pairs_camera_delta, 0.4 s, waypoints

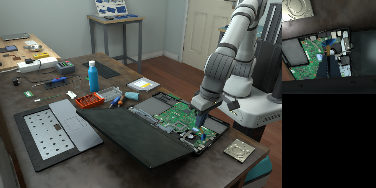R 206 100 760, -9 80 60, -79 31 -52, 6. Base. Camera 546, 2 -87 -49

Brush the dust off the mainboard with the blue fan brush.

position x=-11 y=+14 z=+0 rotation rx=-2.9 ry=-6.3 rz=-3.5 grip=-6
